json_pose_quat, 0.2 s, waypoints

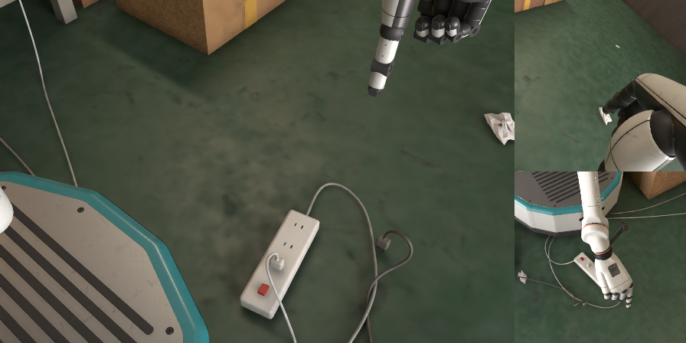R 732 -147 324, 0 0 -100, 100 0 0, 97, tips 21 -16 175, 22 143 178, 9 62 110, -14 56 96, -31 55 89. Camera 135 -360 774, 49 41 -77, 63 -77 -1
{"arm": {"position": [0.732, -0.147, 0.324], "rotation": [0.001, -0.707, -0.707, 0.001], "gripper": 0.097, "thumb": [0.021, -0.016, 0.175], "index": [0.022, 0.143, 0.178], "middle": [0.009, 0.062, 0.110], "ring": [-0.014, 0.056, 0.096], "little": [-0.031, 0.055, 0.089]}}

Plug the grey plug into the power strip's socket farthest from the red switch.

{"arm": {"position": [0.729, -0.149, 0.318], "rotation": [0.002, -0.707, -0.707, 0.010], "gripper": 0.092, "thumb": [0.021, -0.010, 0.176], "index": [0.022, 0.139, 0.178], "middle": [0.009, 0.062, 0.106], "ring": [-0.015, 0.058, 0.094], "little": [-0.030, 0.056, 0.084]}}
